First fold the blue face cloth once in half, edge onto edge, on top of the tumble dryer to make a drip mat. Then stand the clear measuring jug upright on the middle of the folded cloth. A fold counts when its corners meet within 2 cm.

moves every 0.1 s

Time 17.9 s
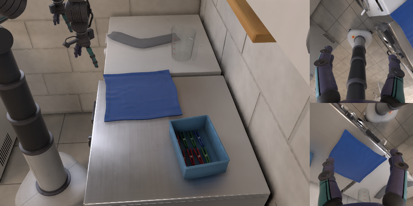C542 R443635455500600500425500566083t500450596i508549597m492549597e436540473 L409637518500600500575500434083t500550596i508451597m492451597e372561543

hold
R506496500500503500500t500504500i500496500m500496500 L496498503
R515491501500508501500t500507500i500493500m500493500e508484468 L489495508
R524486502500512500500t500510500i500490500m500490500e502485476 L483492513
R529484502500514498500t500511500i500490500m500490500e490495507 L481491515
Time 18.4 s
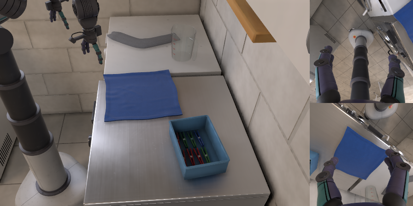C542 R451631455500600501434500575071t500458596i508540597m492540597e437536465 L404635522500600500575500434083t500550596i508451597m492451597e368559546

R530482502500516499500t500509500i500489500m500489500e484504526 L479491517
R532481503500517500500t500507500i500489500m500489500e487509526 L477490519
R534480502500518501500t500505500i500489500m500489500e493511519 L476489519
R535479502500518501500t500505500i500489500m500489500e499510512 L476488519
R536479502500518500500t500506500i500489500m500489500 L476489519
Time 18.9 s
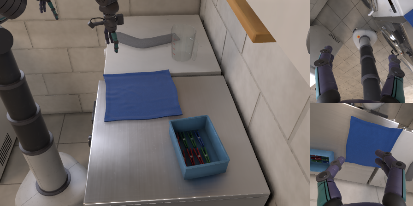C542 R469621457500600500461500592045t500468597i508525597m492525597e432540475 L392629532500600500575500434083t500550596i508451597m492451597e354554552

R536479502500518500500t500507500i500495500m500495500 L475489520
R534480502500518500500t500508500i500495500m500495500 L476489519
R529483502500516500500t500508499i500496499m500496499 L480490516
R522487501500512499500t500505499 L485493512
R512493501500506499500t500505500 L492496506
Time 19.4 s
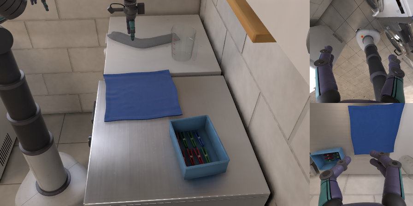C542 R484612458500600500487500599028t500478596i508518596m492518596e437545476 L381625540500600500575500434083t500550596i508451597m492451597e338551555

Rt500506499i500495499m500495499
Rt500500501i500501500m500501500 L499500500
R500500499500500500500t500502500i500500501m500500501
hold
Rt500501500
R500502500 L500502500
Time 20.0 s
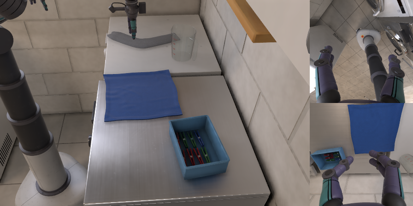C542 R484612458500600500487500599024t500482596i508517597m492517597e437545476 L381625540500600500575500434083t500550596i508451597m492451597e337551555

R500506500e500506500 L500506500e501506500
R499511500e500511500 L500511499e500512500
R499514500e499515500 L500514499e499516500
R500517500e500518500 L500517500e500518500
R500521500e501521500 L500521500e501520500
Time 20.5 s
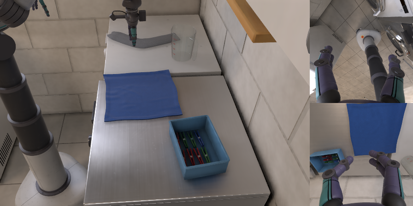C542 R484620458500600500487500599024t500482596i508517597m492517597e437551476 L381632540500600500575500434083t500550596i508451597m492451597e337557555

R500525500e502522500 L500525500e502522501
R500524500e501522500 L500524500e502522501
R500522500e501521500 L500522500e501521500
R499520499e500521500 L500520500e500520500
R499520499e500520500 L500520500e500521500
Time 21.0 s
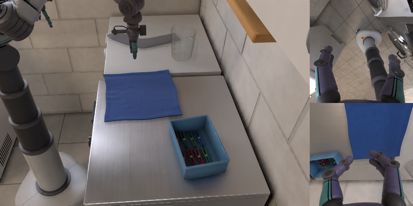C542 R484632458500600500487500599024t500482596i508517597m492517597e438563476 L381645540500600500575500434083t500550596i508451597m492451597e338569556

R500519500e500520500 L500519500e499520500
R500520500e500520500 L499520500e499520500
R500519500e500520500 L499519499e499520500
R500519500e500520500 L500519499e500519500
R500519500e500519500 L500519500e500519500
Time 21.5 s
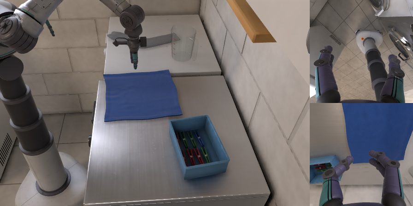C542 R484641458500600500487500599024t500482596i508517597m492517597e438574476 L381654540500600500575500434083t500550596i508451597m492451597e338580556

R499519500e500519500 L500519500e500519500
R499519500e500519500 L500519500e500519500
R500519499e500520500 L500519500e500519500
R500519499e500520499 L500519500e499520500
R500521500e500521500 L500521500e500521500
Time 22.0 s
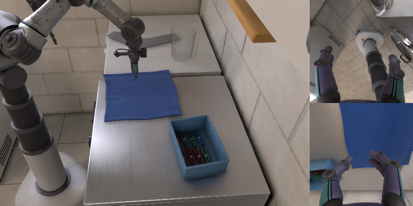C542 R484653458500600500487500599024t500482596i508517597m492517597e438584476 L381666540500600500575500434083t500550596i508451597m492451597e338590556

R500521500e500521500 L499521500e500521500
R500520500e500520500 L500520500e500520500
R500519500e500520500 L500519499e499520500
R500520500e500521500 L500520499e500521500
R500521500e500521500 L500521500e500521500
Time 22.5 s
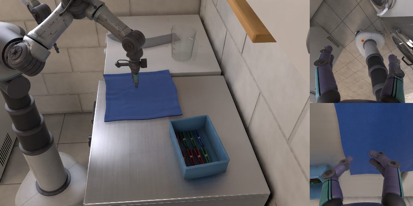C542 R484664458500600500487500599024t500482596i508517597m492517597e438595476 L381677540500600500575500434083t500550596i508451597m492451597e338601556

R499520500e500521500 L500520500e500520500
R499520500e500520500 L499520500e500520500
R500520500e500520500 L499520500e500520500
R500520499e500520500 L500520500e500520500
R500519499e500520500 L500519500e500520500
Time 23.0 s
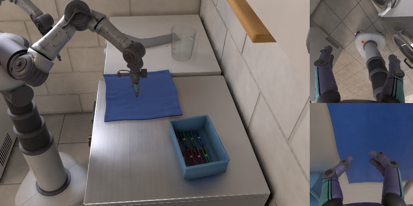C542 R484675458500600500487500599024t500482596i508517597m492517597e438606476 L381688540500600500575500434083t500550596i508451597m492451597e338612556

R500519500e500520500 L500519500e500520500
R500519500e500520500 L500519500e500520500
R500519500e500520500 L500519500e500520500
R500519500e500520500 L500519499e500520500
R499519500e500520500 L500519499e500520500
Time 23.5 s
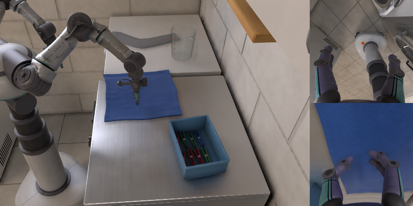C542 R484685458500600500487500599024t500482596i508517597m492517597e438617476 L381698540500600500575500434083t500550596i508451597m492451597e338623556

R499517500e499518499 L500517500e499519499
R500513500e498516499 L500513500e497516499
R500509500e499512500 L499509500e498511499
R500505500 L499505500e499505500
L500502500
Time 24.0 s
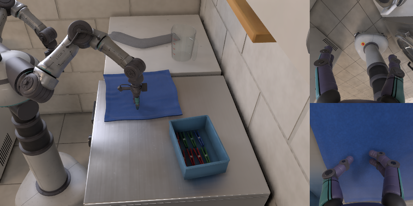C542 R484691458500600500487500599024t500482596i508517597m492517597e437624476 L381703540500600500575500434083t500550596i508451597m492451597e337629555

hold
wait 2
R500501500
R500503499
R500505499
R500506500
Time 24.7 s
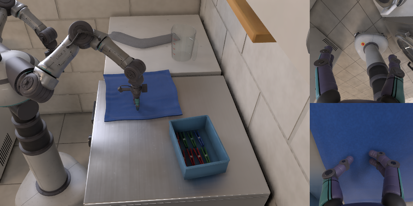C542 R484692458500600500487500599024t500482596i508517597m492517597e438624476 L381703540500600500575500434083t500550596i508451597m492451597e337630555

R500506500
R499507500
R500499500i500501500m500501500
Rt500501500
hold
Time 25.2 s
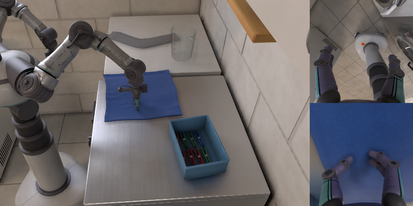C542 R484692458500600500487500599024t500482596i508517597m492517597e438624476 L381704540500600500575500434083t500550596i508451597m492451597e337630555

hold
hold
hold
R500501487
R501501474
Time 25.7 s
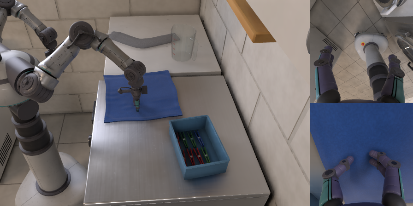C542 R484692454500600500487500599024t500482596i508518597m492518597e438624475 L381704540500600500575500434083t500550596i508451597m492451597e337630555

R502501469
R502501473
R501501484
Rt500499500
R500500498
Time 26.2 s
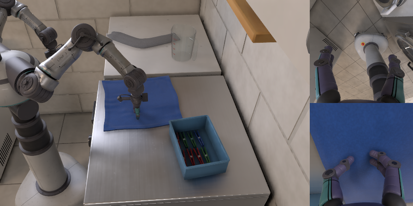C542 R485692445500600500487500599024t500483596i508518597m492518597e442623469 L381704540500600500575500434083t500550596i508451597m492451597e337630555

hold
Rt500499500
R500499501i500499500
R499487504m500499500
R497476510
R487475523
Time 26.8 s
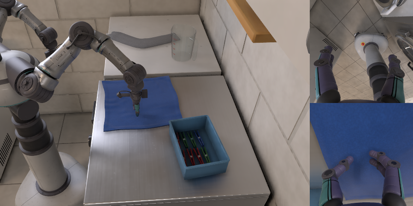C542 R484687447500600500487500599024t500482596i508517597m492517597e439621471 L381703540500600500575500434083t500550596i508451597m492451597e337630555

R478482534
R472491540
R469498542e463496523
R468500543e464492514
R469500543e465489507
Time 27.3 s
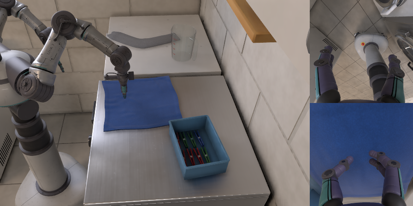C542 R470683468500600500487500599024t500482596i508517597m492517597e421617482 L381704540500600500575500434083t500550596i508451597m492451597e337630555

R469500542e468489502
R469500542e473487496
R470500541e479486492
R471500539e485488491
R476500532e490492493
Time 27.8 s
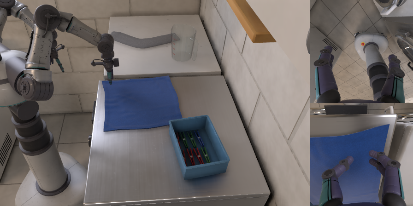C542 R454683490500600500487500599024t500482596i508517597m492517597e407611480 L381703540500600500575500434083t500550596i508451597m492451597e337630555

R482499524e494496496
R490500513e498498498
R497500505
hold
hold
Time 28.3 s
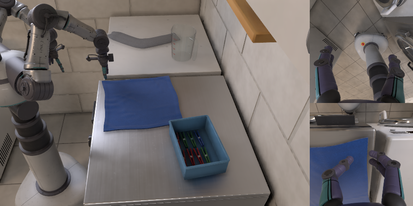C542 R449683497500600500487500599024t500482596i508517597m492517597e406610479 L381704540500600500575500434083t500550596i508451597m492451597e337630555

R500512498e510501499
R500524497e516503500
R500525498e515506503
R500518499500501500500
R500510499
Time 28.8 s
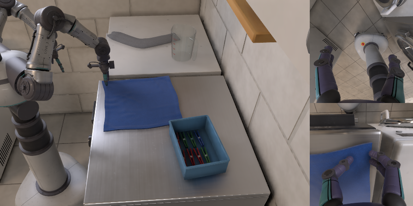C542 R449692496500600500488500599024t500482596i508517597m492517597e411612480 L381704540500600500575500434083t500550596i508451597m492451597e337630555

R500503499500500500500
Rm500501500
Ri500501500
Rt500501500i500499500m500499500
Rt500504500i500495500m500496500
hold
Rt500504500m500496500
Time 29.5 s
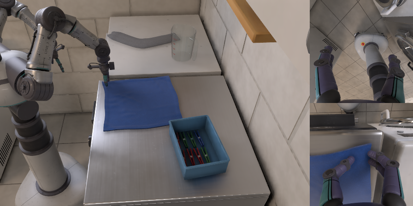C542 R449693496500600500488500599019t500484596i508514596m492514596e412612480 L381704540500600500575500434083t500550596i508451597m492451597e337630555

Rt500504500i500496500m500496500
Ri500496501
Rt500504501i500496501m500496501
Rt500504501i500496501
Ri500495500m500496501
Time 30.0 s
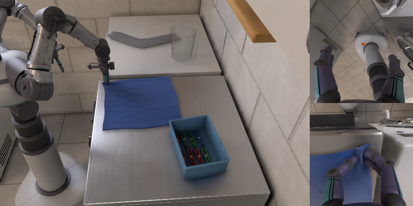C542 R449692496500600500488500599009t500489596i508509597m492510597e411612480 L381704540500600500575500434083t500550596i508451597m492451597e337630555

Rt500505500i500494500m500495500
Rt500506500i500494500m500495500
Ri500494500m500494500
Rt500501499i500493499m500494500
Rt500501499i500492499m500493500
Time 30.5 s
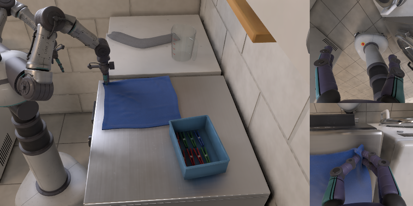C542 R449692496500600500488500599003t500491597i508505598m492505598e411612480 L381704540500600500575500434083t500550596i508451597m492451597e337630555

R499503500i500497499m500492499
Rt500512495i500491495m500492496
Rt500527484i500480487m500482488
Rt500535470i500472478m500474478
R500502500t500535466i500471475m500473476
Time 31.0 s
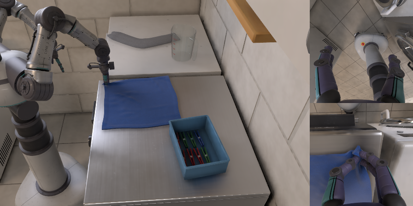C542 R449692496500600500488500599000t500493596i508501597m492501597e411612480 L381704540500600500575500434083t500550596i508451597m492451597e337630555

Ri500472476
hold
Rt500532468
hold
R500500500
R500492498
R502482496
R505472490502500500500
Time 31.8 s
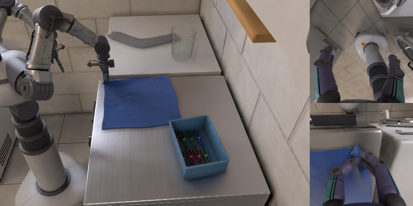C542 R449689495500600500488500599000t500493596i508501596m492501596e410610479 L381704540500600500575500434083t500550596i508451597m492451597e337630555

R509467483504500501500
R512466477505500501500e501481473
R513467474505500501500e502482471
R511471470504500501500e500485474
R510476465504500500500e497490480
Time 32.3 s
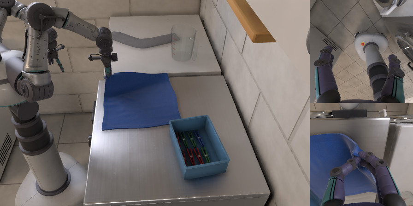C542 R455671481498600509488491599000t500494595i508501596m492501596e409601466 L381703540500600500575500434083t500550596i508451597m492451597e337630555

R509480462504500500500e496493485
R507482462503500501500e498495489
R506485466503500501500e499497494
R505489472e500499498
R503494483501500500500
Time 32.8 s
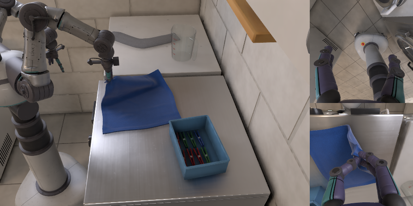C542 R459663464498599514488485598000t500494595i508501596m492501596e409599461 L381704540500600500575500434083t500550596i508451597m492451597e337630555

hold
R500499499
hold
hold
hold
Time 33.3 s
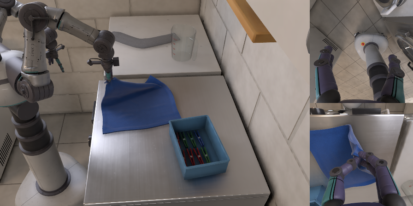C542 R459663463498599515488485598000t500494595i508501596m492501596e409599460 L381704540500600500575500434083t500550596i508451597m492451597e337630555

hold
hold
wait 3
R498502488501498500500e501501501
R496505475503495500500e504500499
R496508468504494501500e509499495
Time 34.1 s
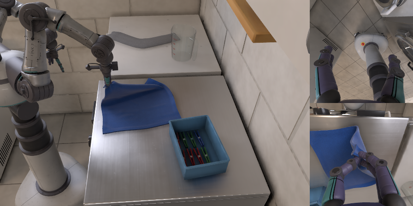C542 R458664457497598517483482597000t500494595i508501596m492501596e409599460 L381703540500600500575500434083t500550596i508451597m492451597e337630555

R496511466505495501500e514500491
R498515466507497501500e520501488
R499519468508499502500e526503486
R499524472508500502500e530506486
R499527476507500501500e532509487
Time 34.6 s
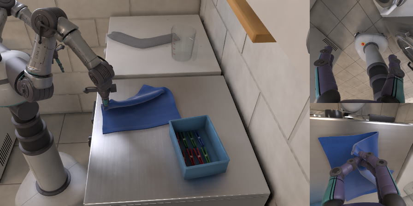C542 R457674441493595530481469593000t500494595i508501596m492501596e421600454 L381704540500600500575500434083t500550596i508451597m492451597e337630555

R499530480506500501500e533512488
R499531484505500501500e533516489
R499528489505500501500e528516491
R499522493503500501500
R499512497
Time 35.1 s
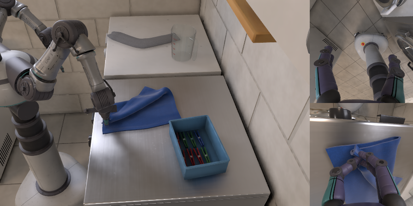C542 R456688434492592538481462590000t500494595i508501597m492501596e436607448 L381704540500600500575500434083t500550596i508451597m492451597e337630555

hold
R500500500
hold
Rt500531470i500473477m500474478
Rt500525480i500481485m500482486
Rt500507495i500499496m500499496
Rt500492500i500513500m500513500
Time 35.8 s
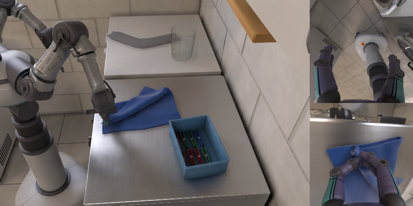C542 R456689434492592537481462590000t500494594i508503596m492504596e437608447 L381704540500600500575500434083t500550596i508451597m492451597e337630555

Rt500488501i500515500m500514500
Rt500487502i500515501m500514501
Rt500493502i500508501m500507501
Rt500498500i500502500m500502500
Rt500501500i500499500m500499500
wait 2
